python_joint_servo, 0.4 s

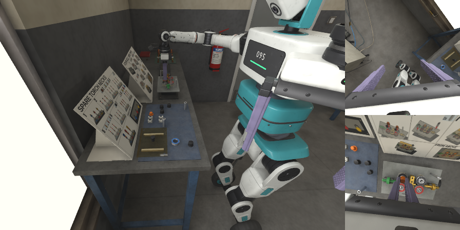R joints 74 73 -69 88 -95 96 18, 451 -479 126, 0 0 -100, -8 -100 0, 17. L joints 155 78 -119 117 -62 115 -89, 306 378 323, 0 0 -100, 76 -65 0, 128. Torso joints 376. Base. Camera 532 523 542, -11 -80 -59, -99 13 1
right.servo_j([1.296, 1.274, -1.198, 1.538, -1.654, 1.678, 0.321])
right.gripper.move(0.017)
left.servo_j([2.699, 1.363, -2.074, 2.034, -1.091, 2.010, -1.559])
left.gripper.move(0.128)
torso.move(0.376)
base.move(0.000, 0.000, 0.000)

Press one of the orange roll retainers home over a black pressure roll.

right.servo_j([1.290, 1.280, -1.199, 1.547, -1.654, 1.670, 0.324])
right.gripper.move(0.000)
